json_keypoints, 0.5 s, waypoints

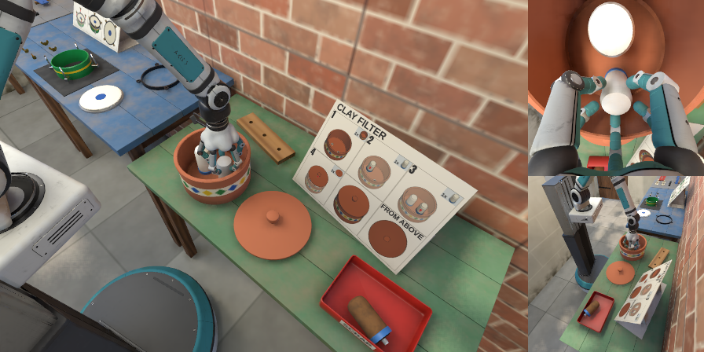R 493 -187 116, 0 -1 -100, 42 -91 0, 58, tips 0 -37 147, 36 -11 147, 22 31 147, -21 27 146, -35 -12 146. Base. Camera 14 -579 805, 55 29 -78, 47 -89 0
{"arm": {"points": [493.4, -185.9, 236.3, 476.5, -151.6, 116.1, 509.3, -221.8, 116.4], "thumb": [0.0, -37.2, 146.6], "index": [35.9, -11.2, 146.7], "middle": [22.5, 31.1, 146.8], "ring": [-21.5, 27.3, 146.1], "little": [-35.2, -11.6, 146.2]}, "base": [0.0, 0.0, 0.000]}

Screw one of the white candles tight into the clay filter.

{"arm": {"points": [494.4, -188.0, 236.9, 453.6, -184.8, 117.2, 533.0, -191.1, 116.5], "thumb": [0.0, -37.4, 146.7], "index": [35.4, -10.7, 146.8], "middle": [21.8, 30.0, 146.9], "ring": [-21.8, 31.0, 146.8], "little": [-36.2, -12.1, 146.4]}, "base": [-0.2, 0.1, 0.000]}
